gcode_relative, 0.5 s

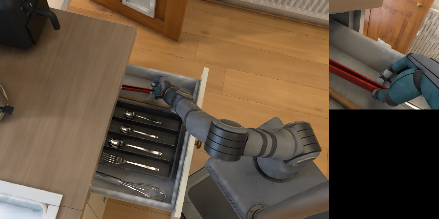R 503 174 37, 31 36 -88, 75 -66 -1, 6, tips 12 28 104, 18 46 105, 4 47 104. Camera 32 542 1249, 29 -27 -92, -54 -84 8

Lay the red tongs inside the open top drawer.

G91 G1 X0.3 Y-0.6 Z-8.5 A0.0 B0.0 C0.0 S0.0
